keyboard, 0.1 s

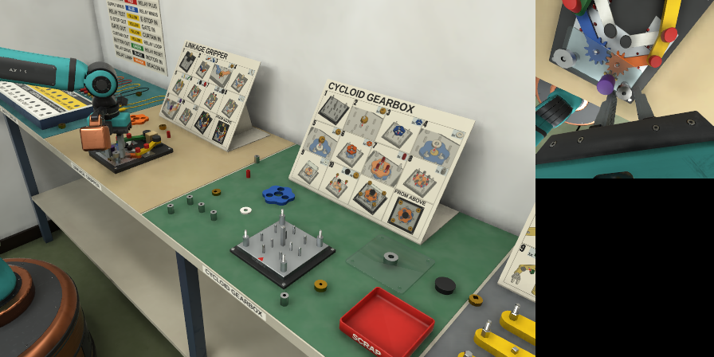R -456 599 1190, 0 100 0, 100 0 -1, 30. Base. Camera 1498, 0 50 87, 100 0 0

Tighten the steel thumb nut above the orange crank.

> d1 w1 q12 z8
